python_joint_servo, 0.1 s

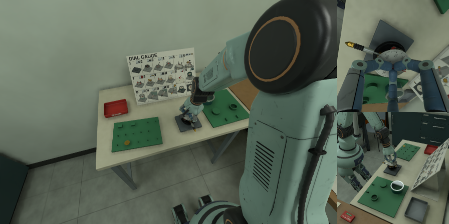R joints 8 15 119 7 23 -13, 454 -56 81, 25 0 -97, 97 -1 25, 4, tips 0 -10 132, 9 5 132, -9 5 132. Torso joints 255. Base. Head -17 50. Camera 47 187 649, 62 -19 -77, -29 -96 0
arm.servo_j([0.135, 0.262, 2.075, 0.128, 0.400, -0.229])
arm.gripper.move(0.004)
arm.move_thumb(0.000, -0.010, 0.132)
arm.move_index(0.009, 0.005, 0.132)
arm.move_middle(-0.009, 0.005, 0.132)
torso.move(0.255)
base.move(0.000, 0.000, 0.000)
head.move(-0.297, 0.871)

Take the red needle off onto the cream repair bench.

arm.servo_j([0.126, 0.315, 1.948, 0.057, 0.613, -0.153])
arm.gripper.move(0.000)
arm.move_thumb(0.000, -0.002, 0.126)
arm.move_index(-0.002, -0.001, 0.123)
arm.move_middle(0.003, -0.002, 0.123)
